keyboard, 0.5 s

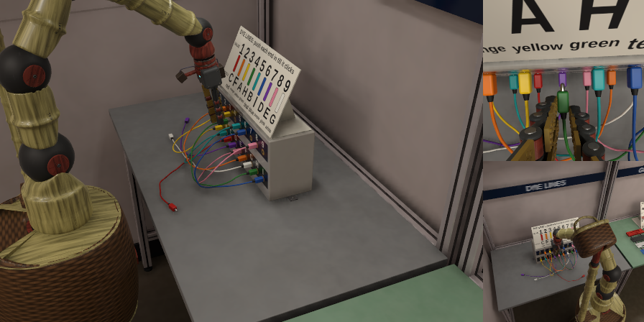R -91 722 1440, 15 99 6, 36 0 -93, 13. Base. Camera 1737, -1 52 85, 100 3 0

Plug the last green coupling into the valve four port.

> d18 f1 w8 l1 x13
